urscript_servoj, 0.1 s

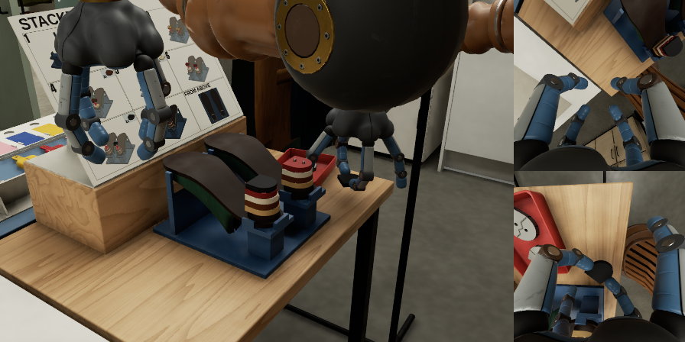R joints 8 -15 20 88 11 -72 -158, 364 -413 43, 8 6 -99, -62 78 0, 37, tips 0 -27 162, 116 0 177, 0 29 162, -89 0 184. L joints -32 5 8 101 -1 -106 108, 530 40 268, 0 0 -100, -10 -99 0, 65, tips 0 42 179, 42 0 179, 0 -42 179, -42 0 179. Torso joints 801. Camera 59 504 529, 45 -78 -44, -87 -49 -1
servoj([0.1366, -0.2627, 0.3428, 1.5423, 0.1906, -1.2553, -2.7644]) # right
rq_move(207) # right
set_thumb([0.000, -0.027, 0.162]) # right
set_index([0.116, 0.000, 0.177]) # right
set_middle([0.000, 0.029, 0.162]) # right
set_ring([-0.089, 0.000, 0.184]) # right
servoj([-0.5579, 0.0916, 0.1483, 1.7612, -0.0126, -1.8513, 1.8770]) # left
rq_move(171) # left
set_thumb([0.000, 0.042, 0.179]) # left
set_index([0.042, 0.000, 0.179]) # left
set_middle([0.000, -0.042, 0.179]) # left
set_ring([-0.042, 0.000, 0.179]) # left
set_torso([0.801])

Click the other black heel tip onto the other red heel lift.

servoj([0.1380, -0.2774, 0.3363, 1.5992, 0.1907, -1.2967, -2.7331]) # right
rq_move(226) # right
set_thumb([0.000, -0.018, 0.156]) # right
set_index([0.116, 0.000, 0.176]) # right
set_middle([0.000, 0.015, 0.153]) # right
set_ring([-0.089, 0.000, 0.185]) # right
rq_move(170) # left
